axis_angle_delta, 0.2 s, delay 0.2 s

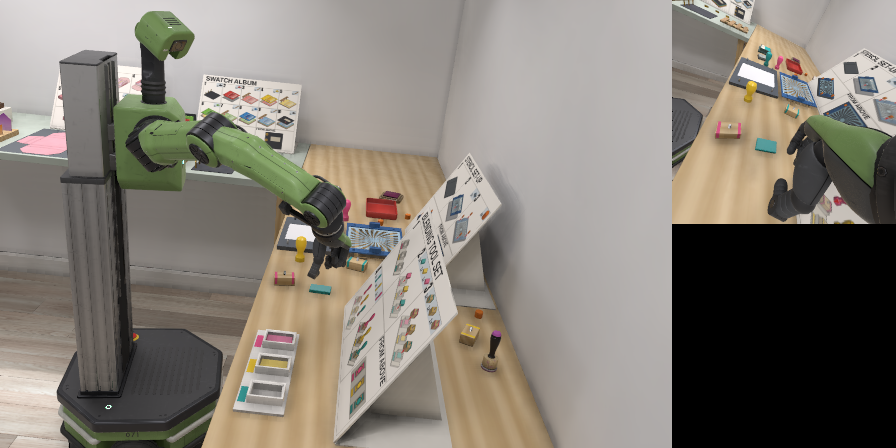R 480 -528 86, -12 0 -99, 57 82 -7, 25, tips 16 19 106, 16 75 107, 6 44 74, -10 40 66. Base. Camera 309 -1629 675, 16 91 -39, 99 -13 10

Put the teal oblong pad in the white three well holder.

position: -0.3 0.0 0.1; rotation: -0.71 -0.63 -0.32 0.1; gripper: 2.5; thumb: 0.0 0.0 0.0; index: 0.0 0.0 0.0; middle: 0.0 0.0 0.0; ring: 0.0 0.0 0.0
base: 1.7 0.0 2.8
